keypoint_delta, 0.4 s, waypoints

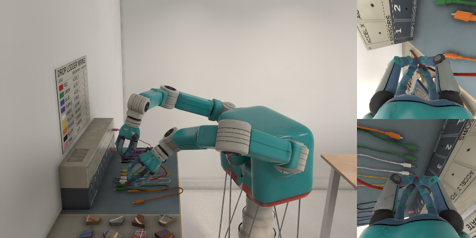R -210 523 1213, -29 95 -11, -86 -22 46, 4, tips 0 -11 121, 4 0 118, 0 7 118, -14 0 122. L -162 552 1060, -74 64 -22, 24 55 80, 5, tips 0 12 120, 5 0 117, 0 -6 118, -14 0 120. Base. Camera 650, 0 29 96, 100 -2 0

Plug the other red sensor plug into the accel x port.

R501500500496498502503500498t500512493i489500493m500488492r521500487 L501499500498498497500503505t500492496i492500494m500510494r515500491 B500498518
